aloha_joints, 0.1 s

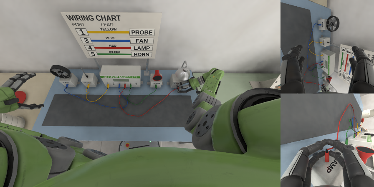R joints 45 24 21 36 155 152 -6, 452 -366 47, 3 77 -64, 10 64 77, 0, tips 19 -5 145, 18 5 145, -18 10 146, -18 -13 146. L joints 63 -21 71 93 161 157 -108, 397 438 349, 70 -11 -71, 69 -15 71, 126, tips 18 74 147, 18 -74 147, -18 -74 147, -18 74 147. Torso joints 753. Base. Head -9 63. Camera 96 -10 778, 45 -7 -89, -15 -99 0
[1.096, -0.358, 1.243, 1.630, 2.807, 2.739, -1.890, 1.00, 0.018, 0.074, 0.147, 0.018, -0.074, 0.147, -0.018, -0.074, 0.147, -0.018, 0.074, 0.147, 0.784, 0.427, 0.365, 0.626, 2.705, 2.654, -0.112, 0.00, 0.019, -0.005, 0.145, 0.018, 0.005, 0.145, -0.018, 0.010, 0.146, -0.018, -0.013, 0.146, 0.753, 0.000, 0.000, 0.000, -0.149, 1.099]

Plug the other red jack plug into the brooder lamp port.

[1.097, -0.359, 1.244, 1.630, 2.807, 2.741, -1.892, 1.00, 0.018, 0.074, 0.147, 0.018, -0.074, 0.147, -0.018, -0.074, 0.147, -0.018, 0.074, 0.147, 0.785, 0.424, 0.369, 0.624, 2.699, 2.659, -0.115, 0.00, 0.019, 0.001, 0.140, 0.018, -0.008, 0.136, -0.018, -0.007, 0.137, -0.018, 0.005, 0.137, 0.753, 0.000, 0.000, 0.000, -0.148, 1.098]
